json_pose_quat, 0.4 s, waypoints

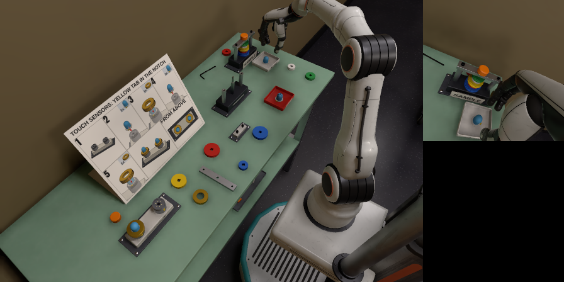R 560 -473 954, -1 1 -100, 92 -39 -1, 50, tips 21 31 176, 34 102 178, 9 102 178, -14 57 94, -30 56 84. Camera 134 556 1749, 35 -47 -81, -82 -57 -2
{"arm": {"position": [0.560, -0.473, 0.954], "rotation": [0.004, -0.834, -0.552, 0.001], "gripper": 0.050, "thumb": [0.021, 0.031, 0.176], "index": [0.034, 0.102, 0.178], "middle": [0.009, 0.102, 0.178], "ring": [-0.014, 0.057, 0.094], "little": [-0.030, 0.056, 0.084]}}

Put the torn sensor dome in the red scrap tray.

{"arm": {"position": [0.575, -0.476, 0.922], "rotation": [0.001, -0.822, -0.570, -0.001], "ring": [-0.014, 0.057, 0.093]}}
